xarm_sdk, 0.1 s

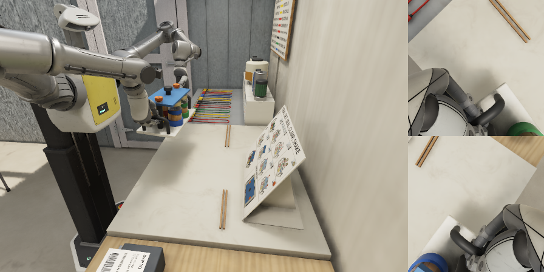R 397 -137 277, 8 83 -55, -4 -55 -84, 0, tips 19 51 132, 24 61 136, 6 53 133, -11 57 131. L 423 136 271, -6 -83 -55, -5 -55 84, 0, tips 17 -42 133, 25 -55 136, 7 -50 133, -11 -51 131. Base. Camera 686 -865 583, -13 88 -46, 99 14 -2
right.set_servo_cartesian([396.8, -136.7, 277.2, -123.2, -0.8, -5.0])
right.set_gripper_position(0)
right.move_thumb(18.8, 50.8, 131.7)
right.move_index(24.4, 60.9, 135.8)
right.move_middle(6.1, 53.3, 133.3)
right.move_ring(-11.2, 57.1, 131.1)
left.set_servo_cartesian([422.9, 135.9, 271.1, 123.3, -0.6, -4.7])
left.set_gripper_position(0)
left.move_thumb(17.1, -41.6, 133.5)
left.move_index(24.6, -55.0, 135.8)
left.move_middle(7.5, -49.7, 132.9)
left.move_ring(-10.7, -51.4, 130.5)
base.move(0.0, 0.0, 0.0)

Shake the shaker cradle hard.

right.set_servo_cartesian([405.6, -142.8, 190.4, -123.1, 0.0, -4.8])
right.move_thumb(22.6, 83.7, 112.0)
right.move_index(20.3, 35.5, 123.5)
right.move_middle(5.8, 45.4, 128.4)
right.move_ring(-10.9, 52.8, 129.2)
left.set_servo_cartesian([434.7, 139.9, 182.2, 122.9, -0.2, -4.8])
left.move_thumb(22.3, -81.4, 111.3)
left.move_index(18.4, -29.9, 122.9)
left.move_middle(5.3, -42.6, 128.1)
left.move_ring(-10.8, -47.4, 128.5)
base.move(-0.4, 0.0, 0.0)
